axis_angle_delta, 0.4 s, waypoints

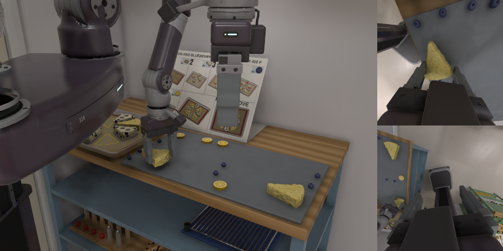R 348 -33 325, 0 0 -100, 0 -100 0, 94. L 166 345 42, 0 0 -100, 78 63 0, 66. Base. Camera 342 -503 480, -10 92 -37, 99 11 -1

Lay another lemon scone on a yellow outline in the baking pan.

right position: 0.0 -0.1 0.0
left position: 0.0 0.0 2.5; rotation: -0.40 0.82 0.41 0.5; gripper: 5.7
base: 0.0 0.0 0.0
